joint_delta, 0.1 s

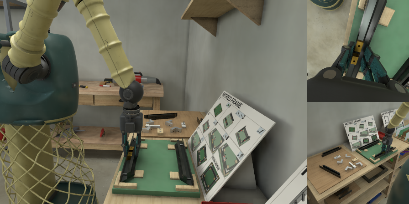R joints 142 18 -9 115 -18 -26 82, 642 -395 919, 0 2 -100, 99 11 0, 29. Torso joints 655. Camera 814 -1078 1294, -13 96 -25, 99 14 3

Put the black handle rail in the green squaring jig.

R494490498501500508504491
